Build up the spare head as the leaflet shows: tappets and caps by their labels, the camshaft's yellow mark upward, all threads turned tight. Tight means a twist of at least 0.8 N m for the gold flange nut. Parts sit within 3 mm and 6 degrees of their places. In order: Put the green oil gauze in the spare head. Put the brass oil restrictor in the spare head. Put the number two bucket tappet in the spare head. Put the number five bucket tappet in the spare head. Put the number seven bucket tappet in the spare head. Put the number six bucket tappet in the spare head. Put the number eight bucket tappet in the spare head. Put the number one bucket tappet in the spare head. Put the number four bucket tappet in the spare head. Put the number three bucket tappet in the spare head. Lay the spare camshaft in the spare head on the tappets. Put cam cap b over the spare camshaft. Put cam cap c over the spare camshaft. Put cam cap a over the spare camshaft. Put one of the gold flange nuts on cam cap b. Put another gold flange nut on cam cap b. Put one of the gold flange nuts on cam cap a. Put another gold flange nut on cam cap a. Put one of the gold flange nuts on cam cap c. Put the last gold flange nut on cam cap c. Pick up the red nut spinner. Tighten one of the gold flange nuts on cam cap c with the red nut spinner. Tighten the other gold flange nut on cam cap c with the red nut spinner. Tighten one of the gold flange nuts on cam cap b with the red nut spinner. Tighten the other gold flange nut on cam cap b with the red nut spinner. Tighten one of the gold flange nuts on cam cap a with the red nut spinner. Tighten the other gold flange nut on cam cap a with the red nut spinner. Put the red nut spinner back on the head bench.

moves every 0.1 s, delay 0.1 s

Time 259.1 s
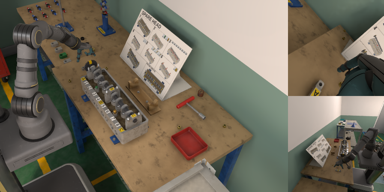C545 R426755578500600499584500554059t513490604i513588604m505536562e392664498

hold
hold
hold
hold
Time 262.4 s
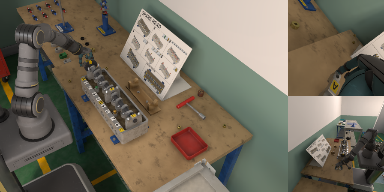C545 R426757578500600499568501574045t513501605i513578607m505538553e396662494

R505466491501459500500
R506466489501458499500e536495463
R507466488501457500500e539500463
R507466486501456500500
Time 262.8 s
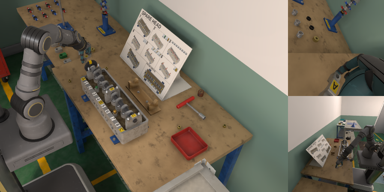C545 R427749575500600499535501594045t513501605i513578607m505538553e404660485

R507466485501455501500
R508466483502455501500
R509467481502455502500
R510468479501455502500
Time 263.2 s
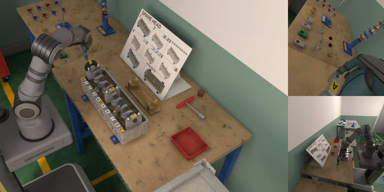C545 R429738570501600499482501598045t513501605i513578607m505538553e419663473

R510470477501455502500
R511473475500455501500
R511475474500456501500
R512477473500456501500
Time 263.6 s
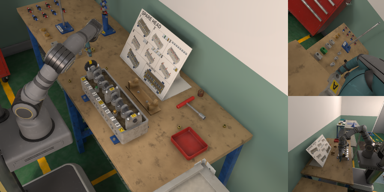C545 R431729564501600501443500582045t513501605i513578607m505538553e427668470

R512479472499456501500
R512481471499455501500
R512482470499455500500
R513485469499455500500
